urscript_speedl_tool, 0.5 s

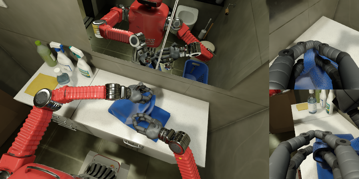R 37 690 211, -77 38 52, 57 3 82, 0, tips 18 -3 147, 18 6 147, -18 7 148, -18 -8 148. L 115 683 352, 79 55 25, 30 0 -95, 0, tips 19 4 147, 18 -6 148, -18 -8 147, -18 8 148. Camera 922, 4 87 49, 100 -5 0

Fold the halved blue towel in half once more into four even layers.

speedl(in_tool([0.116, -0.012, 0.077, -0.04, -0.16, 0.02]), a=5) # right
rq_move(255) # right
set_thumb([0.000, 0.000, 0.000]) # right
set_index([0.000, 0.000, 0.000]) # right
set_middle([0.000, 0.000, 0.000]) # right
set_ring([0.000, 0.000, 0.000]) # right
speedl(in_tool([0.027, -0.079, -0.096, 0.13, 0.00, -0.10]), a=5) # left
rq_move(255) # left
set_thumb([0.000, 0.000, 0.000]) # left
set_index([0.000, 0.000, 0.000]) # left
set_middle([0.000, 0.000, 0.000]) # left
set_ring([0.000, 0.000, 0.000]) # left
